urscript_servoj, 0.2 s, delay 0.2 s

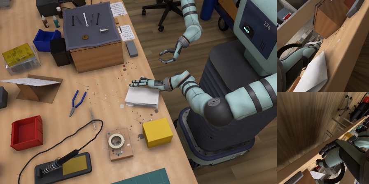R joints 30 74 -87 134 -28 -69 29, 351 -251 778, 89 -34 -31, 21 90 -37, 15, tips 12 26 105, 18 54 105, 3 53 106. L joints 74 16 -104 89 16 -80 130, 484 -84 744, 43 -10 -90, -81 39 -43, 24, tips 47 -87 63, 23 -121 81, 3 -126 89. Torso joints 225. Camera 669 472 1602, -14 -55 -83, -96 27 -1
servoj([0.5192, 1.2882, -1.5243, 2.3375, -0.4814, -1.2035, 0.5059]) # right
rq_move(206) # right
set_thumb([0.012, 0.026, 0.105]) # right
set_index([0.018, 0.054, 0.105]) # right
set_middle([0.003, 0.053, 0.106]) # right
servoj([1.2982, 0.2733, -1.8089, 1.5464, 0.2757, -1.4026, 2.2708]) # left
rq_move(179) # left
set_thumb([0.047, -0.087, 0.063]) # left
set_index([0.023, -0.121, 0.081]) # left
set_middle([0.003, -0.126, 0.089]) # left
set_torso([0.225])

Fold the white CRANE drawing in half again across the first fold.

servoj([0.5192, 1.2895, -1.5242, 2.3375, -0.4828, -1.2020, 0.5073]) # right
set_thumb([0.013, 0.025, 0.104]) # right
set_middle([0.003, 0.053, 0.105]) # right
servoj([1.2284, 0.3457, -1.8613, 1.5434, 0.0611, -1.3359, 2.4194]) # left
rq_move(180) # left
set_thumb([0.047, -0.087, 0.062]) # left
set_middle([0.003, -0.129, 0.085]) # left
